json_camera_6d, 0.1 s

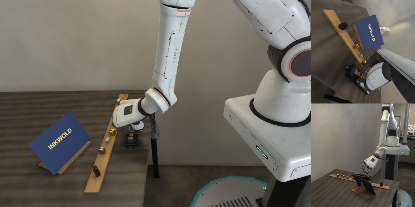R -104 115 940, 5 46 89, -100 -2 7, 8, tips 21 45 176, 23 85 178, 9 64 89, -14 61 80, -31 60 73. Camera 663, -5 -83 -56
{"arm": {"position": [-0.104, 0.115, 0.940], "rotation": [-0.047, 0.887, -0.460, -0.997, -0.017, 0.069], "gripper": 0.008, "thumb": [0.021, 0.045, 0.176], "index": [0.023, 0.085, 0.178], "middle": [0.009, 0.064, 0.089], "ring": [-0.014, 0.061, 0.080], "little": [-0.031, 0.060, 0.073]}}

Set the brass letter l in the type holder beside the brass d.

{"arm": {"position": [-0.104, 0.115, 0.939], "rotation": [-0.047, 0.886, -0.461, -0.997, -0.017, 0.069], "gripper": 0.009, "thumb": [0.021, 0.043, 0.176], "index": [0.022, 0.086, 0.178], "middle": [0.009, 0.063, 0.089], "ring": [-0.014, 0.062, 0.079], "little": [-0.030, 0.059, 0.073]}}
